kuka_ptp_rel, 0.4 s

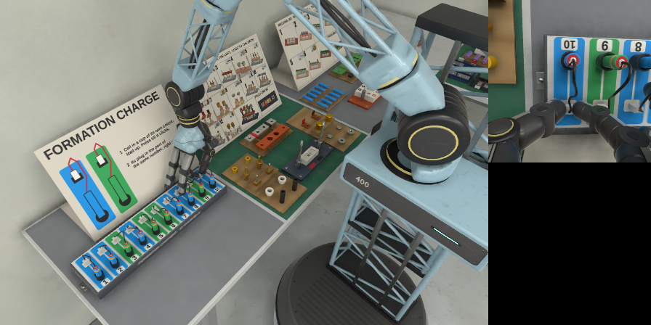R joints 61 46 -6 110 20 33 -89, 328 -517 63, 5 16 -99, 99 10 7, 6, tips 0 -16 175, 30 95 176, 0 13 177, -30 101 174. Torso joints 579. Base. Camera 779 184 915, -48 -52 -70, -74 67 1

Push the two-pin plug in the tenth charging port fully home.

PTP_REL {A1 -0.03, A2 -0.39, A3 -0.10, A4 0.06, A5 -0.14, A6 0.35, A7 0.11}
GRIP(0.0)
